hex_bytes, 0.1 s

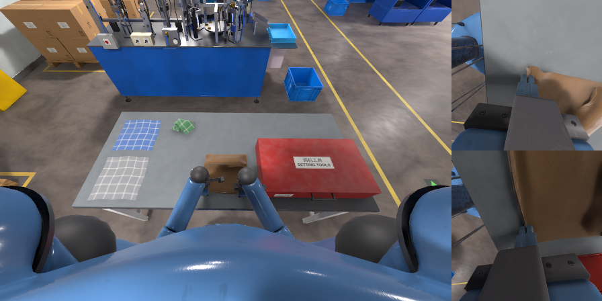R 86 803 238, 0 100 0, 0 0 100, 2. L -107 803 244, 0 100 0, 0 0 100, 2. Base. Head 0 58. Camera 1617, 0 85 53, 100 0 0

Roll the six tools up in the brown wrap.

800800800800800800FFF7F980C80C8147FE800FFF800800800800800
